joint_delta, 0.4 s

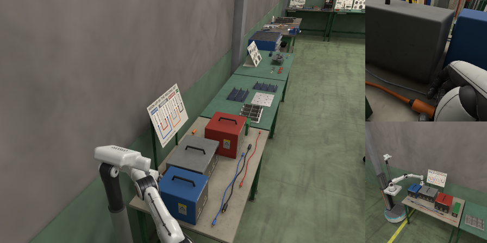R joints -47 70 45 -73 100 128, 688 409 18, 44 0 -90, -1 -100 0, 18, tips 24 38 155, 24 95 157, 9 61 105, -14 57 94, -30 56 85. Torso joints 559. Base. Camera -517 -229 1318, 80 29 -52, 32 -95 -3

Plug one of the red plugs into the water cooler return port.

R500511496502493507499t500500499i500500500m500500500r500500500l501500499 B500500500
